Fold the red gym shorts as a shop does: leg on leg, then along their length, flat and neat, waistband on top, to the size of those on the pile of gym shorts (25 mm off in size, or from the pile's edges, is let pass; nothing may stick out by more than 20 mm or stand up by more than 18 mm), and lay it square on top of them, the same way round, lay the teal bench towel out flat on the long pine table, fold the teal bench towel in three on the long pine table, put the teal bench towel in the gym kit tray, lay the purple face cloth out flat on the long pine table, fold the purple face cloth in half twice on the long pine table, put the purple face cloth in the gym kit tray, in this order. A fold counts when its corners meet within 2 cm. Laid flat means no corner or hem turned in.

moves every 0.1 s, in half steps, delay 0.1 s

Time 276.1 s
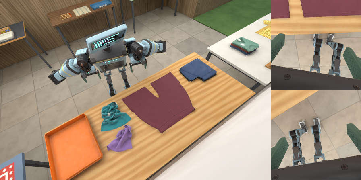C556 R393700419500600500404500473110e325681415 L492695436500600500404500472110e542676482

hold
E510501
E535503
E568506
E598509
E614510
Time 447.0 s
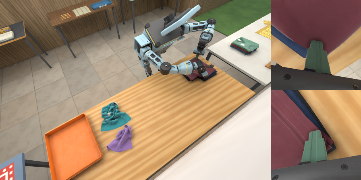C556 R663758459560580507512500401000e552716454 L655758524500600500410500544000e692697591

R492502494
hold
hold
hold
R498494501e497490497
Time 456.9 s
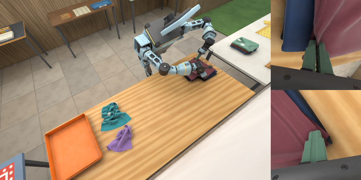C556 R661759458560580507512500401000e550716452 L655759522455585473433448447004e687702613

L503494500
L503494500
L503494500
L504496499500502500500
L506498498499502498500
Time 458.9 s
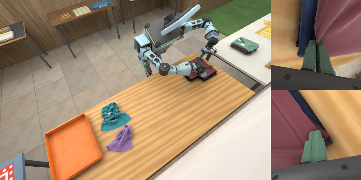C556 R661759458560580507512500401000e550716452 L663757522455585473427448456004e687702614

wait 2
L502500499500500500515
R501500502 L503500497500500500509
R500496500
R500492500 L501498502
R499486498 L503498503500500500508
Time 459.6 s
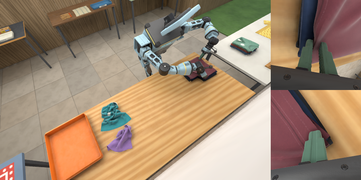C556 R661758458560580507512500401000e550716452 L664757522455585473427448456013e687702614

R495480497 L507496505500500500517
R489474494 L512496508
R479472491501498502500 L515494511
R467474492500498506500 L519492513
R456480496498496510500 L519490513
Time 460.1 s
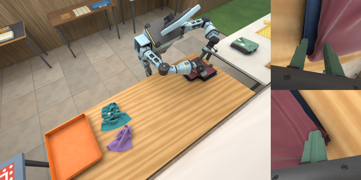C556 R657752456559580508513500401000e547713449 L667756524455585473427448456030e686701616

R448484501499496514500e473474478 L522488513
R442484503498496515500 L523488514
R434486507498496515500 L523486514
R433492511499496517500 L517484514500502500500
R441496512499498514500 L511484506499506496500
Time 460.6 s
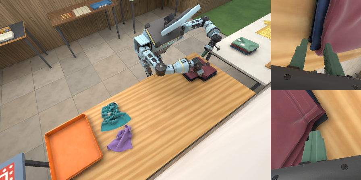C556 R642748457548587508516500401000e538707443 L672752528455585473427448456030e685701619

R454496514498498510500 L507488502498512491500
R459496517500498506500 L503490500497518487500
R460496519 L503490500494524484500
R462498517 L505490496493526482500
R465500520 L503492495493526482500
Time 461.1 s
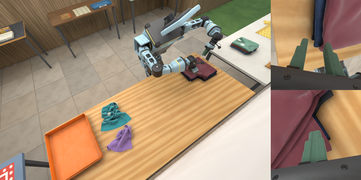C556 R629747462543590508518500402000e530706440 L674749529460589476416454470030e685701618

R467498520e476492491 L505492493494524484500
R467498520 L505490493494524484500
R469498522 L505490493494524484500
R470502521 L505492493494522484500
R475500520 L505492493494522484500
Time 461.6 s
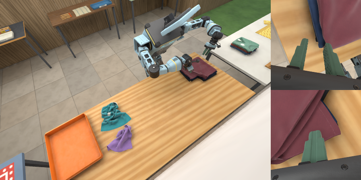C556 R620746467543590508518500402000e524706438 L675747527469593478406467493030e686700615

R477500520 L505492493495520486500
R482498521e493502498 L503494492497520487500e503490492
R483498520e493496498 L502494490495518488500
R486498517 L501492492495516488500
R489500518 L500496494496514490500
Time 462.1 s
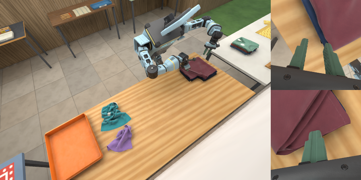C556 R615746472543590508518500402000e521705437 L676745524477595479403479512030e687698613

L502498496498508494500
R498502504
hold
L500500500500500500500
R502500499500500500514
